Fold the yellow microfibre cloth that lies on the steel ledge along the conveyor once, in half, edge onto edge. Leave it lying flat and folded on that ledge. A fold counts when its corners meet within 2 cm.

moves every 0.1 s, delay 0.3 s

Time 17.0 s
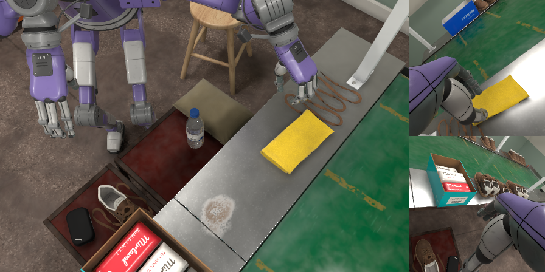C561 R432650351500600500506500400096t515488623i521606624m504606625r487607622e356616371 L549669377501600499430502572028t515475624i521432625m504431626r488431622e533671451

L500500500
hold
hold
hold
hold
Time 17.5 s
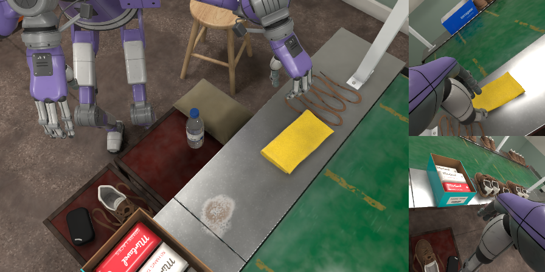C561 R432649350500600500506500400096t515488623i521606624m504606625r487607622e356616371 L547669378500600500430500572028t515475624i521432625m504431626r488431622e533669453

hold
hold
hold
hold
hold
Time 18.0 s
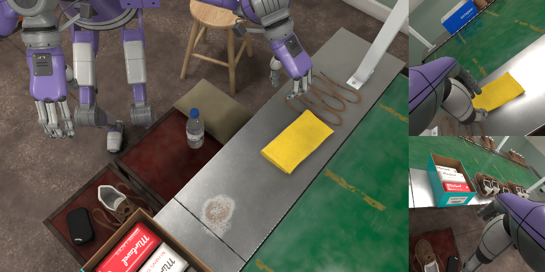C561 R432649350500600500506500400096t515488623i521606624m504606625r487607622e356616371 L547669378500600500430500572028t515475624i521432625m504431626r488431622e533669453

hold
hold
hold
hold
hold
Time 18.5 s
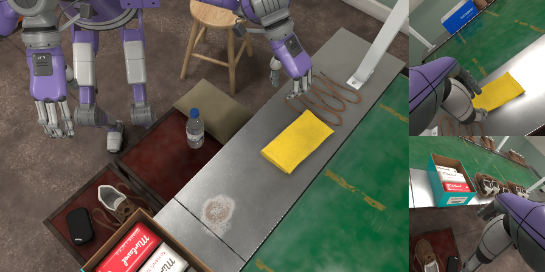C561 R432649350500600500506500400096t515488623i521606624m504606625r487607622e356616371 L547669378500600500430500572028t515475624i521432625m504431626r488431622e533669453

done
